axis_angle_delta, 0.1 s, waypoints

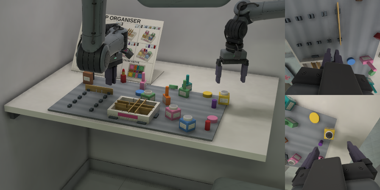R 258 -295 125, 0 0 -100, 0 -100 0, 94. L 372 180 85, 0 0 -100, 69 -72 0, 14. Base. Camera -1319 312 767, 90 -14 -40, -14 -99 3

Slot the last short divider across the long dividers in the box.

right position: 0.0 0.0 0.1
left position: 3.4 1.0 -0.2; rotation: -0.02 -0.01 1.00 12.8
base: 0.0 0.0 0.0
